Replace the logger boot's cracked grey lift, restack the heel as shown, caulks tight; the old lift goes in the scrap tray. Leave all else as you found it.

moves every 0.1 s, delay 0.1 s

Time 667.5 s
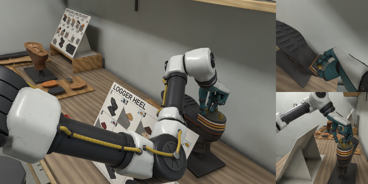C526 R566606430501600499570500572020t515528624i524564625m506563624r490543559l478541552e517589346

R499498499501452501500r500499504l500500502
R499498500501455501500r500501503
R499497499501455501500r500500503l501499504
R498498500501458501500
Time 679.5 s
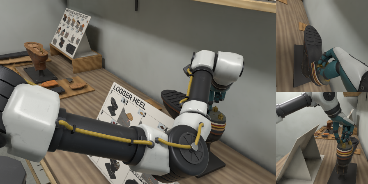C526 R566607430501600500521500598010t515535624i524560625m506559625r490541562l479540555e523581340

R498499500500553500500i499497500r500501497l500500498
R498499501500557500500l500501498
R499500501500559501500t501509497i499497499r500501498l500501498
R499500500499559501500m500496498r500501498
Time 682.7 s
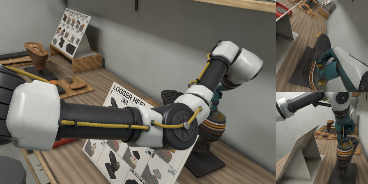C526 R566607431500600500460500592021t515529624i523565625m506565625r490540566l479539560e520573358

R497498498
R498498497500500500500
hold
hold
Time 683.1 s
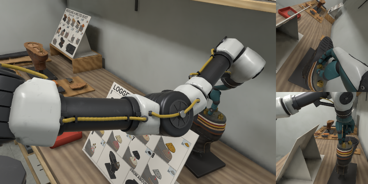C526 R566606431500600500452500588021t515529624i523565625m506565625r490540566l479539560e519570362

R497499499500501500500t500505500i500496500m500495500
R497498499500502500500
R497498498500503500500i500496500m500495500
R498498498500503500500t500498500i500496500m500496500
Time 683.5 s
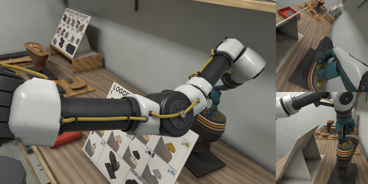C526 R566606431500600500453500588015t515532624i523562625m506561626r490540566l479539560e519571362

R498498498500504500500t500501500i500498500m500499500
R498498499500508499500t500506499m500497499r500500499l500500499
R499498498500519499500t501512497i500497499m500496498r500500497l501500497
R499498498500530500500t501515495i499495498m500494497
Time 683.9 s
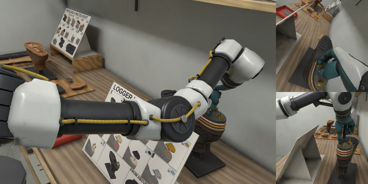C526 R566606431500600500459500591012t515532625i523559625m506558625r490540566l479539560e520573359

R498498498500537500500t501513496r500500497l501501497
R497497499501542500500i499495498m499493497r500500497l501500497
R497497499501544500500r500500497
R498498499501546500500r500500497l500500498
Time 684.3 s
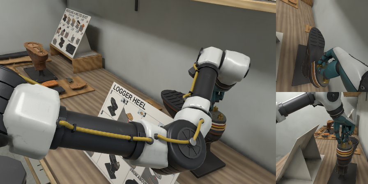C526 R566607430501600499507501600008t514535624i524559625m506558625r490540562l479539556e523580343

R498498500500549500500t503512496r500500497l500500498
R498498500500552500500
R498500501500556501500t503510497m500496498r500501498l500501498
R498500501500559500500
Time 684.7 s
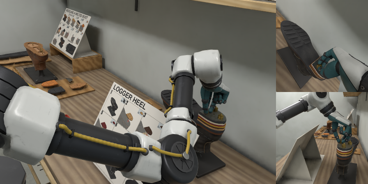C526 R566606430500600500568500574004t514538623i524558624m506556624r490540559l479539553e518589344

R498499501499560500500r499501499
R498499501499559500500r499501499l500501499
R499502502499555501500t502508498m501499500
R498503502499550501500r500501499l500501499
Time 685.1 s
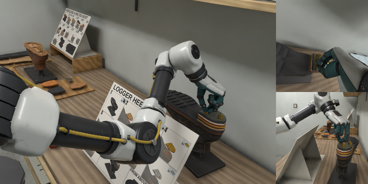C526 R566605430500600501600500500000t515541622i523555624m505553623r490541557l479540552e503592367

R498503502499544501500t502507498m500499500r500502499
R498504501499531500500t502507497i500498500m500498499
R498504501t502508497l500501500
Rm500497499
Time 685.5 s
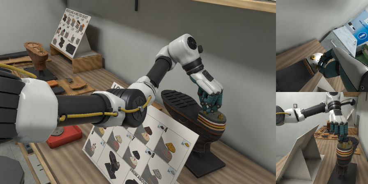C526 R566605430501600501582500443000t514540623i523554623m506554624r490543556l478541551e496578383

R498504501499500501500
hold
hold
hold
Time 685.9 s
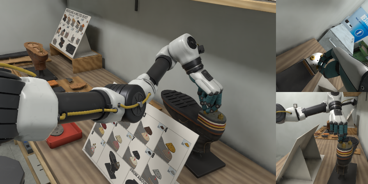C526 R566605430501600501580499441000t513541622i523554624m506554624r490543556l478542551e496577384

R499504501499486501500t503507498
R499504501499472501500t502502500i500502501m500501500r500499502l501499502
R499504500500460501500t502494501i500507501m501507501r500499505l500499504
R499504501500453501500t501489502i501511502m501511502r500497509l501498507
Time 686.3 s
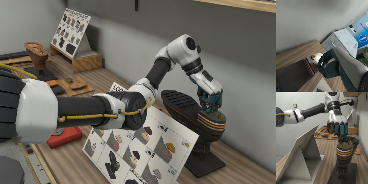C526 R566605430501600500587499450000t514540623i523554624m506553623r490543556l478542551e497583380

R499504500499449501500t501488502i501511502m501511502l500499504
R497504500498447501500t501487502i501507501m500506501r500499504
R496504499498446501500t501488502i500502500m500502500r500500502l500500502
R496504499499446501500t500487502
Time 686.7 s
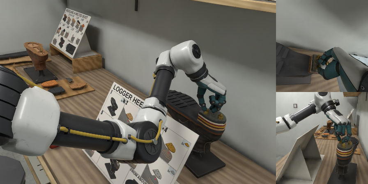C526 R567605431501600501598499522014t516536623i524565626m507565625r490540565l478540557e506593362

R496505499499446501500t499487503i500499500
R497500499500447500500t499498501l500499501
R498498500500450501500t499504500
R499499500500453501500t500506499
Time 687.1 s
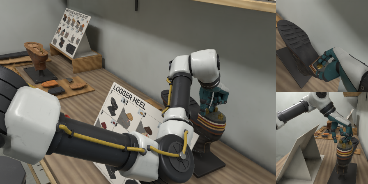C526 R566607430501600499557500582026t515523625i524565625m506564625r490540566l478540559e519587343

R499499501501454501500t500504499l501500500
R499499500501455501500
R499498499500458501500
R498498499500462500500
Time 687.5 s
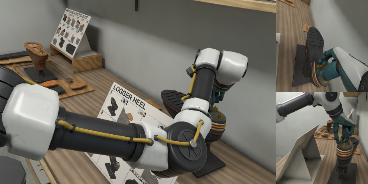C526 R566607430501600500497501600021t515529624i524565625m507565625r490540566l478539560e522579345

R498498499500468500500
R497498499500479500500
R496498499500490500500
hold
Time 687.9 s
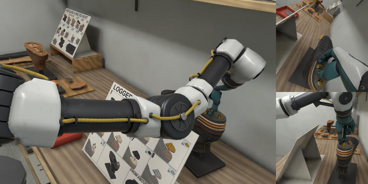C526 R566607431500600500454500589021t515529624i524565625m507565625r490540566l479539560e519571362

hold
hold
R498498498500502500500t500504500i500494500m500495500
R497498499500503500500
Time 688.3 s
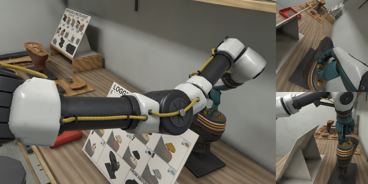C526 R566607431500600500451500587021t515529624i524565626m507565625r490540566l479539560e519570363

R498498498t500504500i500494500m500495500
R498498498500503499500t500504500i500496500m500496500
R499498498500505499500t500504500
R499498498500508500500t500502499i499498499m500499499
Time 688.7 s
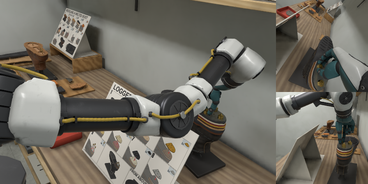C526 R566606431500600500455500589012t515532625i524559626m507560625r490540566l479539560e519571361

R499499498501519500500t500507498i499495498m500497498r500500499l500500499
R498498498500530500500t500509497i499493498m499495498r500500497l500500497
R498498498500538500500t500508498i499495499
R498498498501541500500t502508498i499494499r500500497l501500497
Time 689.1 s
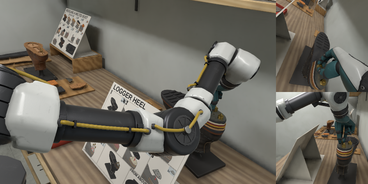C526 R566607431500600499478501598007t514535624i524557625m506558625r490540565l479539558e521577351

R497498499501543500500t503509498i498494498m500495498r500500497l501501498
R497498500501545500500t503510497i498493497m500494497l501501498
R497499500500547500500t503509497m500494497r500500497l500500498
R498499500500550500500t502509497i498495498m500495498l500500498
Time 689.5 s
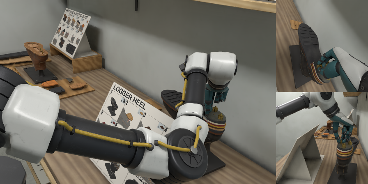C526 R566606430500600500537500593006t514536624i524556626m506557625r490540561l479540555e522583340

R498499500500555500500i499495498r500501497l500500498
R498498499500558500500t502510497i499494498m500495498r500501497l500501498
R499498499499560500500t502511497i498493498
R499499500499559501500i498496498m500495498r500501498l500501499
